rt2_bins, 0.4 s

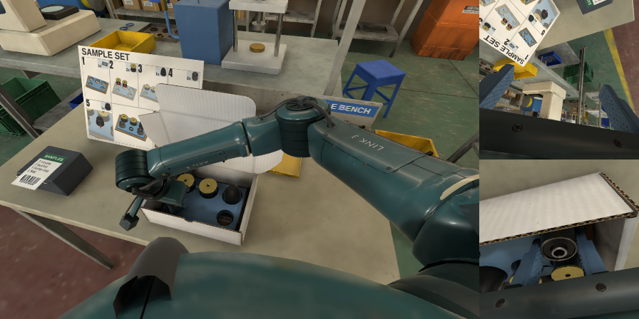R 440 49 42, 25 -15 -96, 52 86 0, 40. L 562 264 456, 60 18 -78, -27 96 1, 110. Base. Head -17 49. Camera 104 -23 544, 63 -20 -75, -30 -96 0

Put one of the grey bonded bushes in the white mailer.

0 128 128 124 128 128 128 185 128 128 128 128 128 128 0 128 128 128 128 128
